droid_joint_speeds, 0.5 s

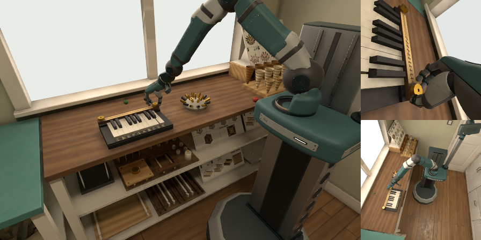R joints 62 43 103 -6 -21, 349 -531 71, -16 -16 -98, 70 -71 0, 27, tips 14 28 125, 24 76 125, 7 64 127. Torso joints 648. Base. Camera 715 357 574, -42 -73 -54, -87 50 0

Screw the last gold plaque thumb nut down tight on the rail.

[0.03, 0.00, -0.03, 0.08, 0.56, 0.97, 0.007, 0.057, -0.027, -0.004, -0.038, -0.009, -0.002, -0.032, -0.017, 0.000, 0.000, 0.000, -0.002]
